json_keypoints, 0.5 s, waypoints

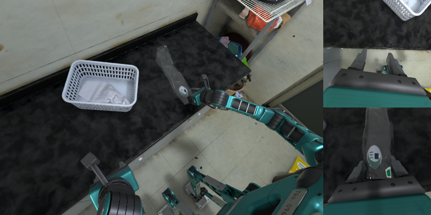R 549 -231 34, 64 -3 -76, -5 -100 0, 70. L 427 268 238, 42 -6 -91, -14 -99 0, 58. Camera 356 242 756, 26 -38 -89, -62 -77 15
{"right": {"points": [471.7, -227.0, 125.2, 551.4, -186.0, 33.6, 546.6, -275.9, 33.4]}, "left": {"points": [376.8, 274.7, 346.4, 421.5, 229.0, 237.6, 432.5, 306.1, 237.6]}}

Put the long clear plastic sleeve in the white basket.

{"right": {"points": [474.3, -227.2, 109.7, 554.0, -187.5, 18.2, 549.5, -274.5, 18.0]}, "left": {"points": [376.8, 273.9, 345.6, 422.1, 228.7, 236.8, 432.3, 305.9, 236.8]}}
